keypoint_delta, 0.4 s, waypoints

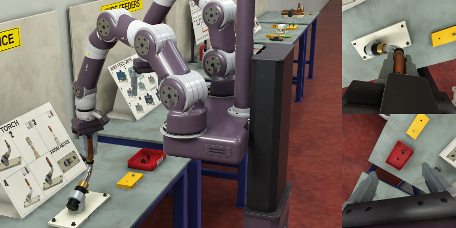R -94 545 1912, 0 100 0, -92 0 -39, 94. L -286 683 1653, 0 100 0, 78 0 62, 25. Base. Camera 1668, 0 32 95, 100 1 0

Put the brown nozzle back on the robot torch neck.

R500500500 L499509500484500481519500518 B500500500
